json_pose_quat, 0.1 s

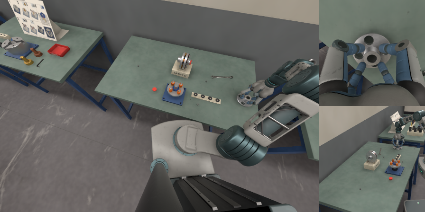R 305 -486 40, 0 0 -100, 97 -26 0, 53, tips 0 -36 157, 36 0 157, 0 36 157, -36 0 157. Base. Camera 0 158 684, 42 -4 -91, -9 -100 0
{"arm": {"position": [0.305, -0.486, 0.040], "rotation": [0.001, 0.792, 0.610, 0.000], "gripper": 0.053, "thumb": [0.000, -0.036, 0.157], "index": [0.036, 0.000, 0.157], "middle": [0.000, 0.036, 0.157], "ring": [-0.036, 0.000, 0.157]}, "base": [0.000, 0.000, 0.000]}

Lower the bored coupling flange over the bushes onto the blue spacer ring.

{"arm": {"position": [0.306, -0.486, 0.040], "gripper": 0.055, "index": [0.037, 0.000, 0.157], "middle": [0.000, 0.037, 0.157], "ring": [-0.037, 0.000, 0.158]}}
